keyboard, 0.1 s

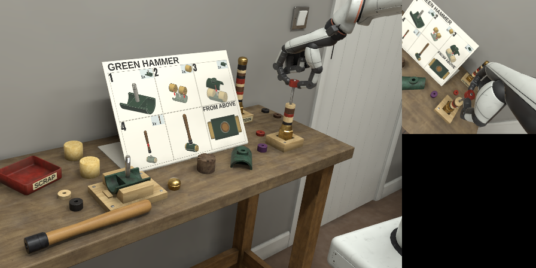R 306 367 1228, -3 100 3, -75 -4 66, 12, tips 24 42 155, 25 87 157, 9 64 89, -14 60 80, -31 59 73. Base. Camera 561, 3 41 91, 100 -7 0

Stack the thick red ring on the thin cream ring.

> d1 x12
